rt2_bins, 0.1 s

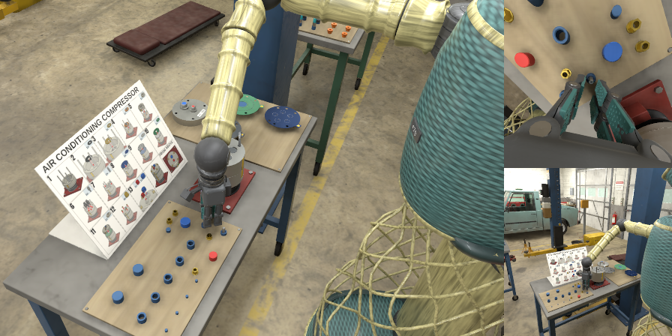R 644 -29 33, 0 1 -100, 31 -95 -1, 20. Camera 567 762 991, -2 -72 -69, -100 -4 7

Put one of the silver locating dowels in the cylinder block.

0 127 128 128 128 128 128 255
